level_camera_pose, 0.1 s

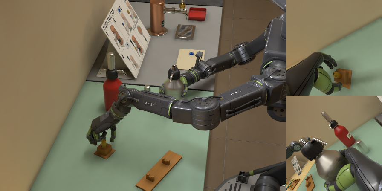R 102 1137 1625, -19 14 -97, -98 -1 20, 66, tips 16 6 124, 21 87 125, 4 87 125, -13 89 122, -27 95 107. L -173 1163 1370, 0 100 0, 99 0 11, 47, tips 15 -16 125, 24 -77 125, 6 -77 125, -10 -41 65, -22 -39 59. Base. Camera 1226, -1 57 82, 100 2 0
R525784656481514403402499520066t500500500i500500500m500500500r500500500l500500500 L457791593500600500599500511047t500500500i500500500m500500500r500500500l500500500 B500500500

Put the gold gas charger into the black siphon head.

R525784656481514403402500520052t503547490i499476498m500487497r500492500l500498501 L457792593500600500599500511047m500500501l500499500
